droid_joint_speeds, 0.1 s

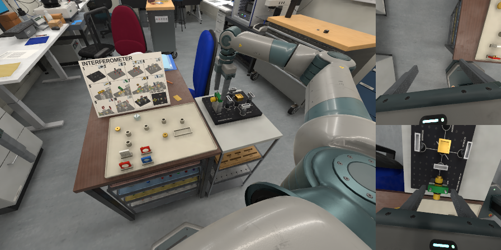R joints 85 66 -80 91 -92 94 -51, 596 -512 879, 0 0 -100, -96 27 0, 78. L joints 85 55 -71 110 92 -104 54, 561 330 937, 0 0 -100, -1 -100 0, 128. Torso joints 612. Camera 123 -41 1336, 58 -34 -74, -50 -86 0

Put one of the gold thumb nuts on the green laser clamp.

[0.07, -0.08, 0.05, 0.21, 0.05, 0.12, -0.15, 0.39, 0.00, 0.00, 0.00, -0.01, 0.00, 0.00, 0.00, 0.00, 0.000]
